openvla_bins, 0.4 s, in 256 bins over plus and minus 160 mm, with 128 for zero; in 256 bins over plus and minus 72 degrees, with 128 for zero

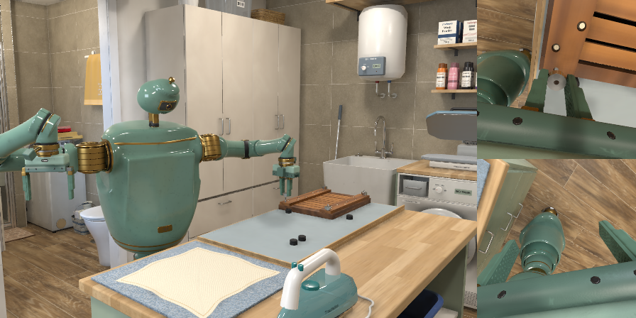R -553 107 1267, 0 99 14, -100 2 -10, 110. L 203 145 1857, 0 99 15, 75 10 -66, 24. Base. Camera 497, 0 -99 -14

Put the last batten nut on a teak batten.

128 128 128 128 128 128 255 128 132 129 128 128 128 0 128 128 128
